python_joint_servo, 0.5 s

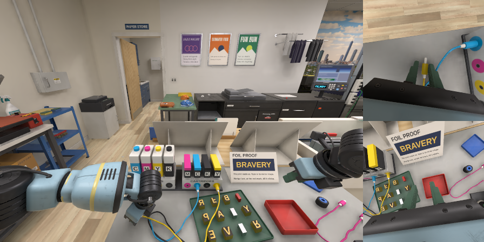R joints 123 75 -94 121 76 -75 48, 491 -366 204, 50 0 -86, 0 -100 0, 32. L joints 106 26 -106 99 -110 93 -36, 495 174 16, 16 37 -91, 92 -38 0, 25. Torso joints 462. Base. Head 0 22. Camera 171 0 537, 93 0 -38, 0 -100 0
right.servo_j([2.149, 1.316, -1.635, 2.116, 1.328, -1.316, 0.835])
right.gripper.move(0.032)
left.servo_j([1.857, 0.449, -1.849, 1.728, -1.924, 1.616, -0.631])
left.gripper.move(0.025)
torso.move(0.462)
base.move(0.000, 0.000, 0.000)
head.move(0.000, 0.388)

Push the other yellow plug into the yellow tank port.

left.servo_j([1.850, 0.424, -1.840, 1.693, -1.906, 1.635, -0.592])
head.move(0.000, 0.385)
